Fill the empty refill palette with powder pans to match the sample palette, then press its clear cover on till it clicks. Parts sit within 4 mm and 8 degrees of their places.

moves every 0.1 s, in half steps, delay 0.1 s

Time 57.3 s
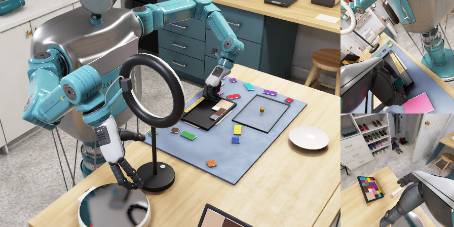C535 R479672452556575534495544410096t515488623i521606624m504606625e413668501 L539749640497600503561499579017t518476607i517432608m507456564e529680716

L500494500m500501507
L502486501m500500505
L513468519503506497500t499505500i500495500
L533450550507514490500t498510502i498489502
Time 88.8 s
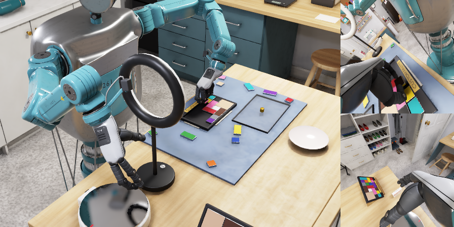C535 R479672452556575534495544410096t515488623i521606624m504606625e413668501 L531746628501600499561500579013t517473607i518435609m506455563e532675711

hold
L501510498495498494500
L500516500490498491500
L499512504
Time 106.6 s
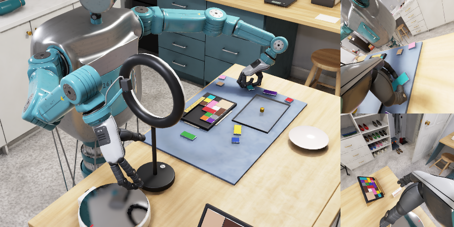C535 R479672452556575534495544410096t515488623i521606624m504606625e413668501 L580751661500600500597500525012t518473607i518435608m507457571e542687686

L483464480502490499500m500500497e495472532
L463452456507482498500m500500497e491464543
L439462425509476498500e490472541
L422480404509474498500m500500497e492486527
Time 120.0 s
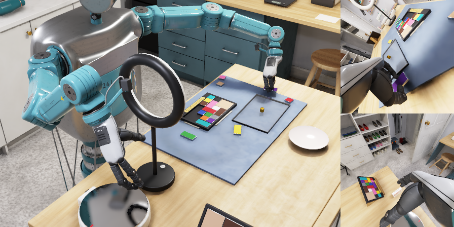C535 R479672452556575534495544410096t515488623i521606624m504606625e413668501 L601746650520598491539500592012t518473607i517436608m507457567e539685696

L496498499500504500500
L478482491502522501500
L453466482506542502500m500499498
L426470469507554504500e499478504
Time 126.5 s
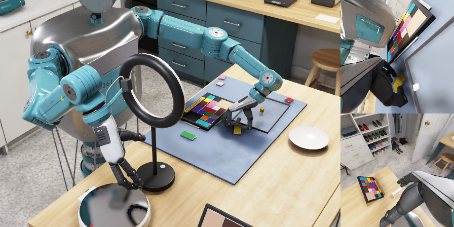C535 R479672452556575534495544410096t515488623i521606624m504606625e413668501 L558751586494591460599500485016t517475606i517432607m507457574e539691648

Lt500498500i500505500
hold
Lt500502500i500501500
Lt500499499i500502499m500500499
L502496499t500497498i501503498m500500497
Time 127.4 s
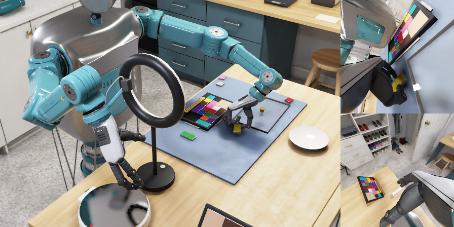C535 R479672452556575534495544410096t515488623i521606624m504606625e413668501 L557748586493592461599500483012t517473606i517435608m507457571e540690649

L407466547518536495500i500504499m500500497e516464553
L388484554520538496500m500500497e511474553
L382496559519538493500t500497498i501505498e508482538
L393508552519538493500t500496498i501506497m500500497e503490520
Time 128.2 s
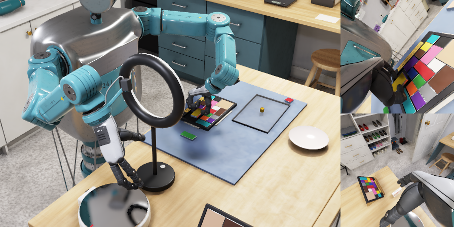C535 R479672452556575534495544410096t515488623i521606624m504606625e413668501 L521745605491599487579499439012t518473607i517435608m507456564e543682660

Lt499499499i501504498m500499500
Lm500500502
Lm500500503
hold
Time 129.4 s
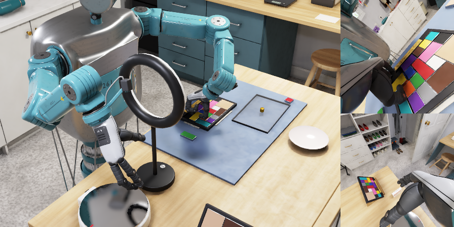C535 R479672452556575534495544410096t515488623i521606624m504606625e413668501 L521748604491599489579500439013t517473607i518435608m507455566e543684659

L500506500t500501500i500499500
Lt500502500
Lt500503500i500498500
L500500500t500502500i500497500m500501503
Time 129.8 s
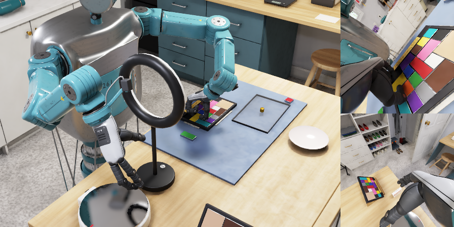C535 R479672452556575534495544410096t515488623i521606624m504606625e413668501 L521749604490598486579499439014t517474607i518434608m507455566e543685661

Lm500501505
Lm500500506
L500496500t500499500m499500505
L501486498
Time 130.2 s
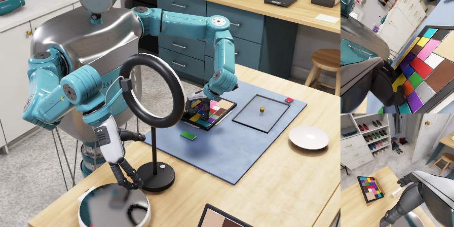C535 R479672452556575534495544410096t515488623i521606624m504606625e413668501 L521749604490598486579499439017t517475607i518431608m507456571e543685661

L505474512502486499500t499502500i499497500
L515464540507464496500m500500501
L530466574514444494500e504472597
L543478602516432494500e494476624
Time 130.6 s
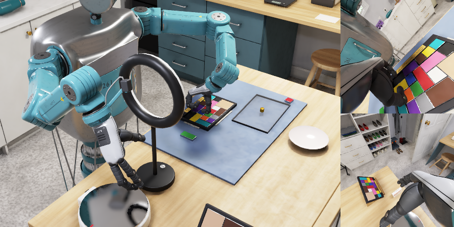C535 R479672452556575534495544410096t515488623i521606624m504606625e413668501 L525743612496599489591500459019t516477607i517429608m506456574e544681672

L551490615518426497500e482484639
L554496618519426499500
L553498618520426502500
L549498617520426504500
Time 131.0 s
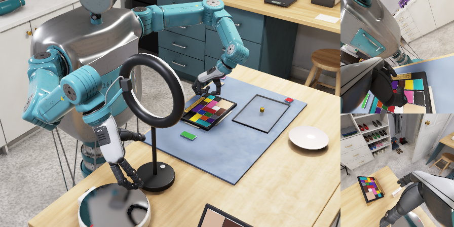C535 R479672452556575534495544410096t515488623i521606624m504606625e413669501 L536741637499600501599500512020t516477607i517428608m506456574e538679700

L547500616519426506500
L547500616519428508500
L551502615518428510500
L555506617516426511500
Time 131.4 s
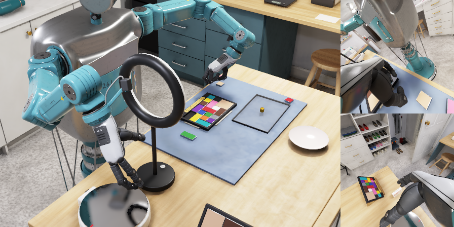C535 R479672452556575534495544410096t515488623i521606624m504606625e413668501 L544741659492599511583501556020t516477607i517428608m506456574e529680716

L552514607513430512500
L540526589511436514500
L527528558507454511500
L511520526505478506500
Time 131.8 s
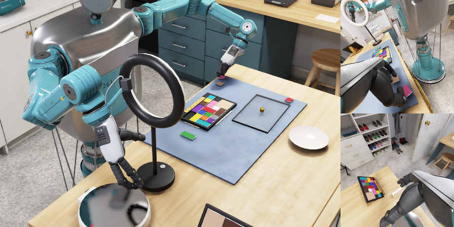C535 R479672452556575534495544410096t515488623i521606624m504606625e413669501 L553745680476596511546501589020t516477607i517428608m506456574e520680726

L503508505
hold
hold
L499512502501498498500
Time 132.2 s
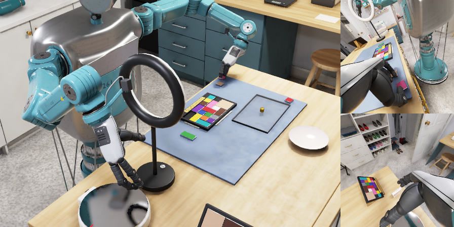C535 R479672452556575534495544410096t515488623i521606624m504606625e413669501 L554746682474596511541500591020t516477607i517428608m506456574e520681726

L499522504501494498500
L499524504
L502518501t501497500i501503500
L502510499t501495500i501506500
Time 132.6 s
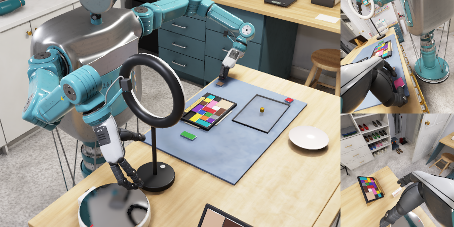C535 R479672452556575534495544410096t515488623i521606624m504606625e413669501 L554751682475596511539500592019t516477607i517429608m506456574e520681726

L501504498
L498502499i500506500
Li500506500
Lt500503499i500501499
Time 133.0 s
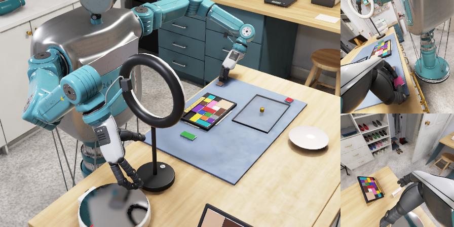C535 R479672452556575534495544410096t515488623i521606624m504606625e413668501 L554751682475596511539500592013t517473607i517435609m506456574e520681726

Lt500500499i501502498m500500499
Lt500497498i501504497m500500497
Lt500494498i501506497
L500498500i501506498m500500497
L500490500i501507498m500500497
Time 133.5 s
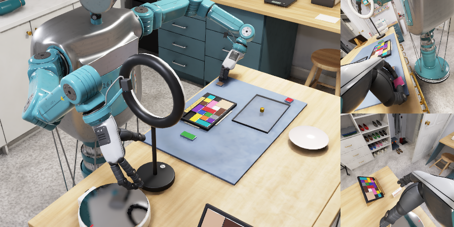C535 R479672452556575534495544410096t515488623i521606624m504606625e413669501 L554751682475596511539500592013t517473606i518435608m506456571e520681726

L499478498m500500497
L488460476500504500500m500500497
L476450449500508500500
L463460420500510500500m500500497
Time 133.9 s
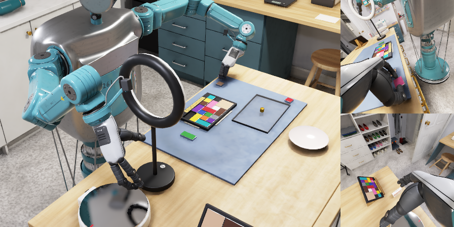C535 R479671452556575534495544410096t515488623i521606624m504606625e413668501 L552745679475596511540500591012t517473607i518435608m506456568e519680727

L453478398500510500500
L444494387499510502500m500500497
L438500386498510501500e535496467
L441500384498510499500e540494456
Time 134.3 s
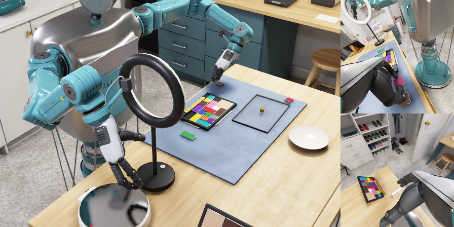C535 R479672452556575534495544410096t515488623i521606624m504606625e413668501 L542741658476596514547499588012t517473607i518435608m506456565e524680722

L445498383498510499500m500499498e549492440
L444502385498510499500
L444504387498510499500
L441506391498510501500
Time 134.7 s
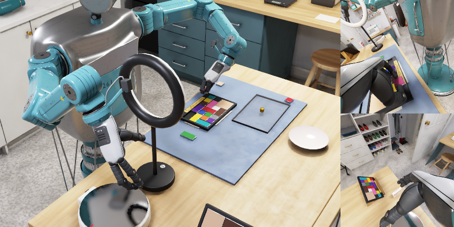C535 R479672452556576534495544410096t515488623i521606624m504606625e413668501 L530741634478596515554499584013t517473607i518435608m506455563e534679708

L443510391498510501500
L450516408498510499500e533504410
L462522430498508499500e522502432
L480516463
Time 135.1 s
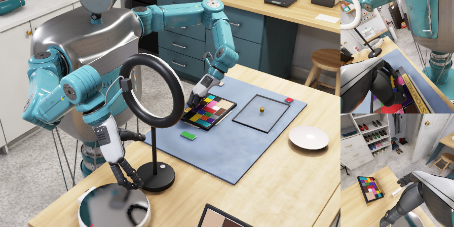C535 R479672452556576534495544410096t515488623i521606624m504606625e413668501 L519744613479596517560499580013t517473607i518435608m506455562e542680690

L493508488
L500504500
L501502502
hold
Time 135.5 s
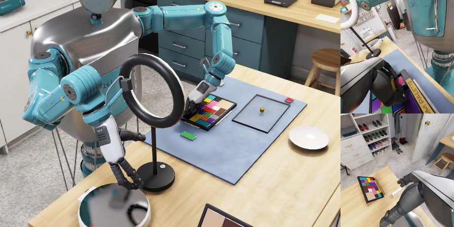C535 R479671452556575534495544410096t515488623i521606624m504606625e413668501 L517745610479596516561500579013t517473607i518435608m506455562e542681688

hold
hold
L500510500496500499500
L499518502492500498500
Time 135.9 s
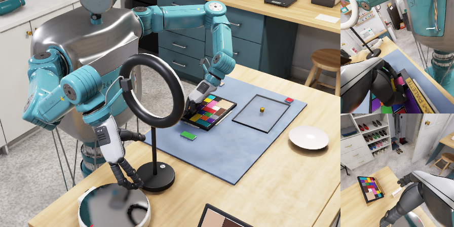C535 R479672452556575534495544410096t515488623i521606624m504606625e413668501 L517746610479597515561501579013t517473607i518435608m506455562e542681689

L500514506
L502508509500498500500
L503506505509498511500
L502506501517500522500t500497499i501506498
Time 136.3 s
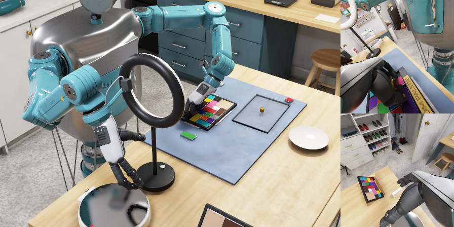C535 R479671452556575534495544410096t515488623i521606624m504606625e413668501 L517748612477596515560502580013t517473607i518435608m506455562e542682689

L500506500t500499499i500502499
L500504500505500506500t500501500i500499500
Lt500502500i500498500
Lt500503500i500497500
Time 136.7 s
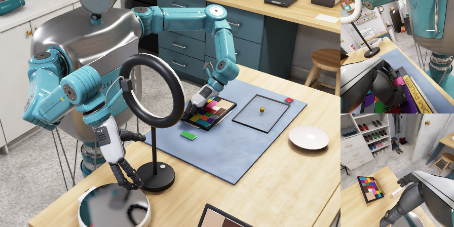C535 R479671452556575534495544410096t515488623i521606624m504606625e413669501 L517749612470593520560502580014t517474607i518434608m506455562e542684687

Li500496500m500501503
Lt500501500m500501505
Li500499500
L500494500
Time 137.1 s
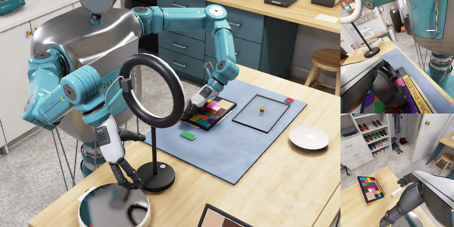C535 R479672452556575534495544410096t515488623i521606624m504606625e413669501 L517749612470593520560502580017t517476607i518431608m506456567e542684686

L499484502
L515472506498492499500t499502500i499497500m500500503
L542466513497478495500i499497499m500500505
L571470519496464493500i499498499m500500505e484480554
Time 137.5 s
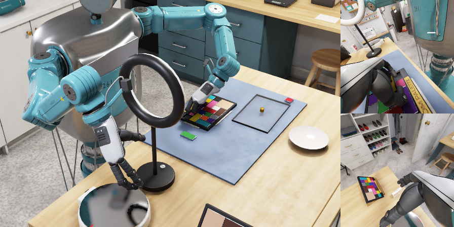C535 R479672452556575534495544410096t515488623i521606624m504606625e413669501 L519745613470594518557502582018t517476607i517430608m506456569e542683688

L597482525497456491500m500500504e481482557
L610492529497452489500e480490553
L614500532497452489500e483496543
L616502532497452489500m500500501
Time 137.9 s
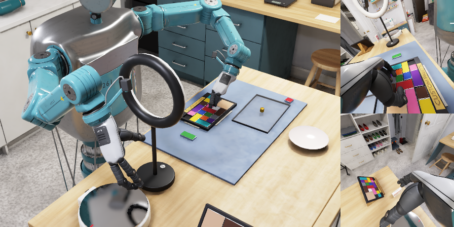C535 R479672452556575534495544410096t515488623i521606624m504606625e413668501 L543742618473596505524502597020t517478607i517429608m506456574e537679702

L618502531500452487500
L618500531500452487500
L614502530502452486500
L610502531504452487500
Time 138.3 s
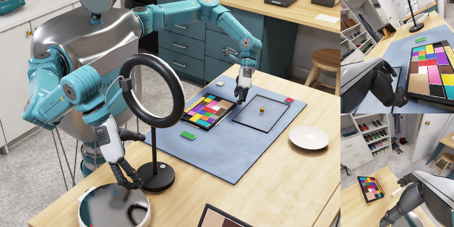C535 R479671452556575534495544410096t515488623i521606624m504606625e413668501 L568742624481598497489501599020t517478607i517429608m506456574e536679706

L611500527504452487500e502488494
L612500525503452488500
L613502521505450489500
L615506520508450488500
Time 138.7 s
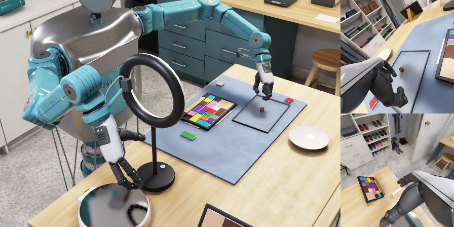C535 R479672452556575534495544410096t515488623i521606624m504606625e413668501 L592742630490599495455500589020t517478607i517429608m506456574e537678702

L620504519508452488500
L607512519507454490500
L587526517509458490500
L557528513507470492500
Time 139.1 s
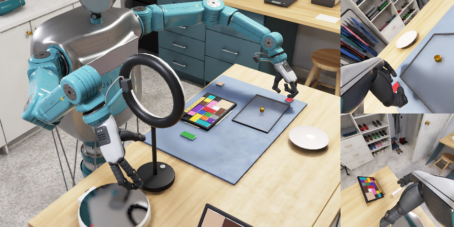C535 R479672452556576534495544410096t515488623i521606624m504606625e413668501 L614745635498600498428500569020t517478607i517429608m506456574e541679691

L525518506504484495500
hold
hold
hold
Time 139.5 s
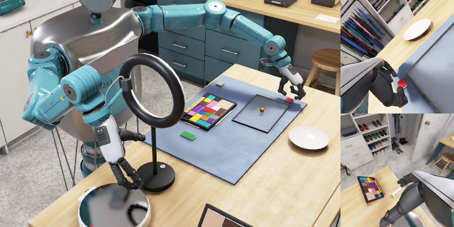C535 R479672452556575534495544410096t515488623i521606624m504606625e413668501 L617747636500600500423500564020t517478607i517429608m506456574e542680689

hold
L501510498500504500500
L499518498500506500500
L499520498e502506492
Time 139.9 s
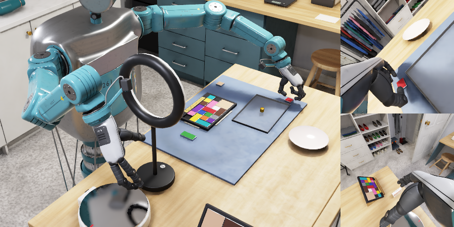C535 R479672452556575534495544410096t515488623i521606624m504606625e413668501 L618749635500600500424500565020t517478607i517429608m506456574e542680689

L499516498500502500500t500497500i500503500e502502494
Lt501495499i501505500
L500504500
Lt501497500i501505500
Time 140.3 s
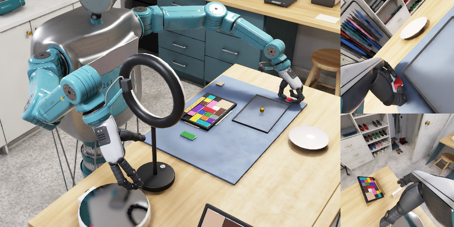C535 R479672452556575534495544410096t515488623i521606624m504606625e413668501 L617751635500600500425500566015t517475606i517432608m506456574e542682688

Li500505500
Lt500499500i500505500
Lt500501499i500501499
L499502502t500499498i501502498m500500498
L499496502t500496498i501504497m500500497
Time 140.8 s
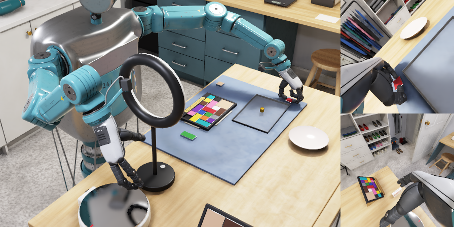C535 R479672452556575534495544410096t515488623i521606624m504606625e413668501 L617751635500600500425500566013t517474606i518435608m506456574e542682688

L500486500m500500497
L485470495500508500500t500495499i501506498m500500497
L455450489501524502500m500500497
L425448480503536503500t500495498m500500497
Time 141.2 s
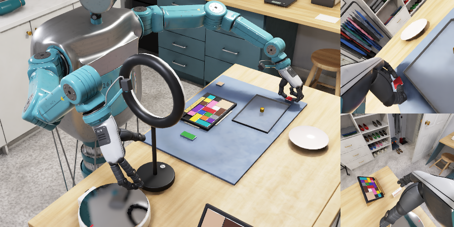C535 R479672452556575534495544410096t515488623i521606624m504606625e413668501 L615747634500600500428500570012t518473607i518435607m506456570e541679692

L398462472503544503500m500500497
L385480466503548503500e482482545
L383492465505548504500m500500497
L381502465505548504500
